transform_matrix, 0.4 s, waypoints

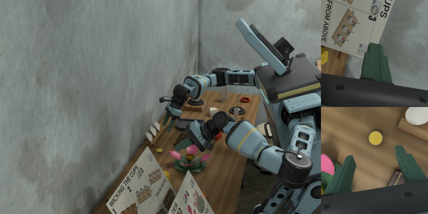R 600 -219 157, 40 12 -91, 36 -93 3, 61. L 531 333 341, 82 -8 -57, 57 -4 82, 0. Base. Camera 516 1651 1096, 6 -91 -40, -100 -5 -2
right matrix: 0.846 0.358 0.395 0.600 0.340 -0.933 0.119 -0.219 0.411 0.034 -0.911 0.157; gripper: 0.061
left matrix: 0.086 0.565 0.820 0.531 0.996 -0.043 -0.075 0.333 -0.007 0.824 -0.567 0.341; gripper: 0.000
base: 0.000 0.000 0.000

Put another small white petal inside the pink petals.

right matrix: 0.829 -0.112 0.548 0.637 -0.086 -0.994 -0.072 -0.265 0.552 0.013 -0.834 0.136
left matrix: 0.086 0.565 0.820 0.532 0.996 -0.043 -0.075 0.333 -0.007 0.824 -0.567 0.341
